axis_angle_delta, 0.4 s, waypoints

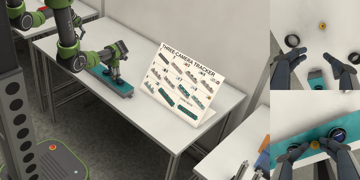R 469 -106 61, 0 -2 -100, -28 -96 2, 26, tips 0 -23 145, 12 20 146, -12 20 147. L 516 314 103, 0 0 -100, 93 -36 0, 43, tips 0 31 145, 12 -30 146, -12 -30 147. Base. Camera -489 -1139 1123, 58 51 -63, 71 -70 8

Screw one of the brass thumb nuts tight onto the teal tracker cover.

right position: 0.0 0.1 0.1; rotation: 0.02 0.00 1.00 62.4; gripper: 2.8; thumb: 0.0 -0.1 0.1; index: 0.0 0.2 0.0; middle: 0.0 0.2 0.0
left position: 0.0 0.0 0.0; rotation: 0.09 1.00 0.01 0.1; gripper: 4.3; thumb: 0.0 0.0 0.0; index: 0.0 0.0 0.0; middle: 0.0 0.0 0.0
base: 0.0 0.0 0.0
